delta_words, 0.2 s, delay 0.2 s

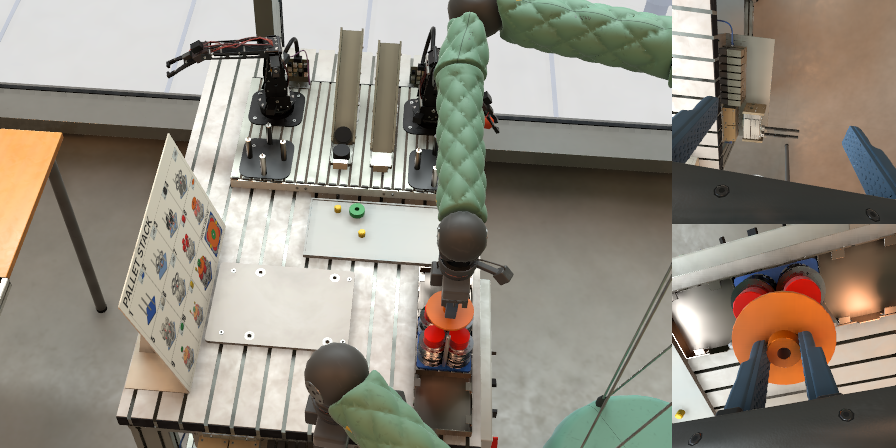R 213 1466 987, 0 100 0, -10 0 -99, 27. L -2 1324 637, 0 100 0, -20 0 -98, 110. Base. Camera 1601, 0 78 63, 100 0 0

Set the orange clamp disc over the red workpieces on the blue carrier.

R down 2 away 1 close 27 L right 0 B500500500
